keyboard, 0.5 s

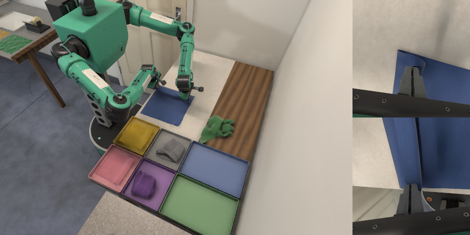R -122 951 1004, 17 91 37, -38 41 -83, 2. L 78 952 911, 18 91 37, -39 41 -83, 2. Base. Camera 1013, 0 79 61, 100 0 0

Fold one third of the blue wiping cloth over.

R> a11 f27 s23 i7 l3 z2 L> a10 f27 s21 i6 l3
